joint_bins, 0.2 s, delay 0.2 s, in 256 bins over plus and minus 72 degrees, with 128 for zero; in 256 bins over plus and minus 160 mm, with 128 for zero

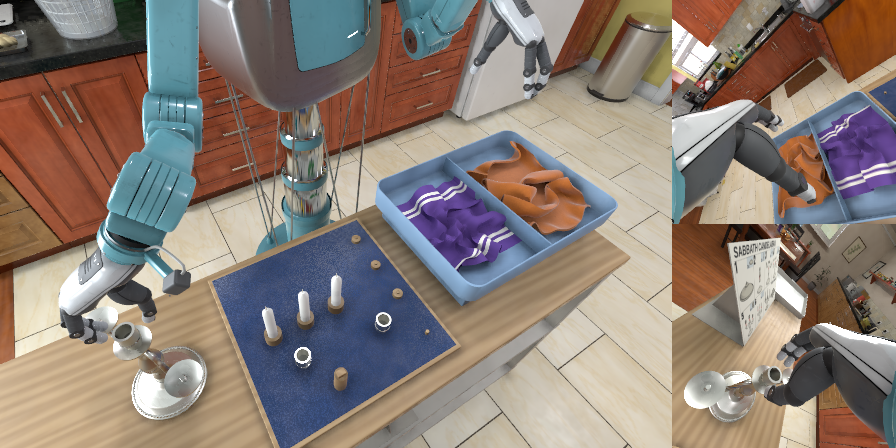R joints 18 24 25 88 -24 -107 73, 343 -601 242, 0 0 -100, -39 -92 0, 44, tips 15 18 124, 24 76 125, 6 76 125. L joints 30 1 -21 123 -3 -114 20, 448 126 372, 0 0 -100, -100 0 0, 96, tips 15 12 123, 21 -106 124, 4 -106 125. Torso joints 480. Base. Camera 702 -559 713, -46 46 -75, 69 72 2

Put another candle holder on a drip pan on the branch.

128 126 119 128 133 138 120 118 128 128 128 128 128 128 128 128 128 128 128 128 128 128 128 128 255 128 128 128 128 128 128 128 128 128 128 128 128 128
